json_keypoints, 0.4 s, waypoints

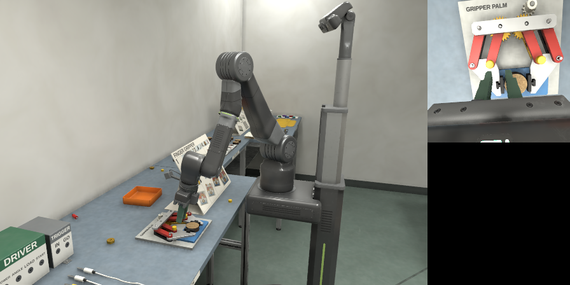R 366 343 81, 23 0 -97, 0 -100 0, 23. Base. Camera -101 1353 644, 31 -92 -24, -95 -32 0
{"arm": {"points": [338.7, 342.6, 197.6, 366.3, 364.5, 80.9, 366.5, 321.7, 80.7]}, "base": [0.0, 0.0, 0.000]}

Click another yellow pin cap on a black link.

{"arm": {"points": [333.0, 339.8, 200.2, 361.4, 361.9, 83.8, 361.6, 319.2, 83.6]}, "base": [-48.0, -42.9, 0.000]}
